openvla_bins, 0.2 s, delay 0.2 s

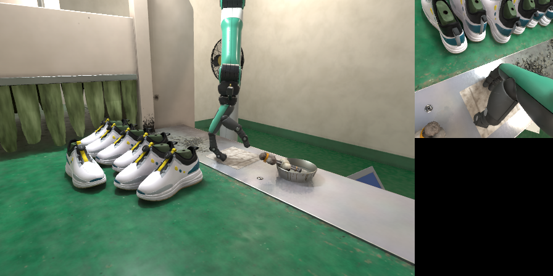R 96 43 914, 53 84 9, -81 47 35, 80, tips 21 8 153, 29 108 154, 5 109 155. Camera 353, 0 -96 -29

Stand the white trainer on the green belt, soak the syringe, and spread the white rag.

128 116 124 127 129 125 234 128 119 128 128 136 127 128 140 127
